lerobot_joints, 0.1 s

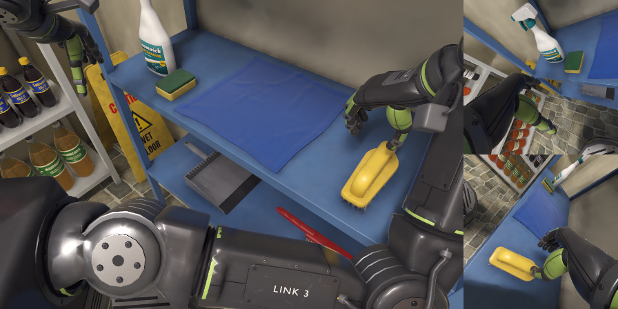R joints -45 71 99 92 101 -115 -52, 221 -589 571, 7 -18 -98, 76 64 -6, 48, tips 15 15 124, 21 78 125, 4 78 125, -12 79 122, -28 81 110. L joints 125 7 -90 97 88 -90 90, 419 -72 607, 0 0 -100, -100 0 0, 96, tips 15 12 123, 21 -106 124, 4 -106 125, -13 -107 122, -28 -104 102. Torso joints 196. Camera -131 -346 938, 67 0 -74, -6 -100 -5
{"right_j1.pos": -44.8, "right_j2.pos": 71.5, "right_j3.pos": 99.1, "right_j4.pos": 91.6, "right_j5.pos": 101.0, "right_j6.pos": -115.2, "right_j7.pos": -52.0, "right_grip.pos": 50, "right_thumb_x.pos": 15.1, "right_thumb_y.pos": 15.0, "right_thumb_z.pos": 124.5, "right_index_x.pos": 21.0, "right_index_y.pos": 78.2, "right_index_z.pos": 125.3, "right_middle_x.pos": 4.1, "right_middle_y.pos": 78.5, "right_middle_z.pos": 125.4, "right_ring_x.pos": -12.4, "right_ring_y.pos": 79.3, "right_ring_z.pos": 121.7, "right_little_x.pos": -27.6, "right_little_y.pos": 81.1, "right_little_z.pos": 109.6, "left_j1.pos": 125.3, "left_j2.pos": 7.1, "left_j3.pos": -89.7, "left_j4.pos": 96.9, "left_j5.pos": 88.4, "left_j6.pos": -90.3, "left_j7.pos": 89.9, "left_grip.pos": 100, "left_thumb_x.pos": 15.0, "left_thumb_y.pos": 12.0, "left_thumb_z.pos": 123.1, "left_index_x.pos": 21.1, "left_index_y.pos": -105.6, "left_index_z.pos": 124.2, "left_middle_x.pos": 3.9, "left_middle_y.pos": -106.2, "left_middle_z.pos": 125.3, "left_ring_x.pos": -12.6, "left_ring_y.pos": -106.9, "left_ring_z.pos": 121.5, "left_little_x.pos": -28.2, "left_little_y.pos": -104.4, "left_little_z.pos": 102.2, "t1.pos": 196.5}

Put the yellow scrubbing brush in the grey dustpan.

{"right_j1.pos": -45.0, "right_j2.pos": 68.8, "right_j3.pos": 97.5, "right_j4.pos": 93.8, "right_j5.pos": 99.3, "right_j6.pos": -113.3, "right_j7.pos": -54.3, "right_grip.pos": 51, "right_thumb_x.pos": 15.0, "right_thumb_y.pos": 14.5, "right_thumb_z.pos": 124.5, "right_index_x.pos": 21.0, "right_index_y.pos": 77.8, "right_index_z.pos": 125.3, "right_middle_x.pos": 4.1, "right_middle_y.pos": 78.0, "right_middle_z.pos": 125.3, "right_ring_x.pos": -12.5, "right_ring_y.pos": 79.4, "right_ring_z.pos": 121.7, "right_little_x.pos": -27.7, "right_little_y.pos": 81.5, "right_little_z.pos": 109.6, "left_j1.pos": 125.3, "left_j2.pos": 7.0, "left_j3.pos": -89.7, "left_j4.pos": 97.0, "left_j5.pos": 88.3, "left_j6.pos": -90.3, "left_j7.pos": 90.0, "left_grip.pos": 100, "left_thumb_x.pos": 15.0, "left_thumb_y.pos": 11.9, "left_thumb_z.pos": 123.1, "left_index_x.pos": 21.1, "left_index_y.pos": -105.6, "left_index_z.pos": 124.2, "left_middle_x.pos": 3.9, "left_middle_y.pos": -106.2, "left_middle_z.pos": 125.3, "left_ring_x.pos": -12.6, "left_ring_y.pos": -106.9, "left_ring_z.pos": 121.5, "left_little_x.pos": -28.2, "left_little_y.pos": -104.4, "left_little_z.pos": 102.2, "t1.pos": 196.9}
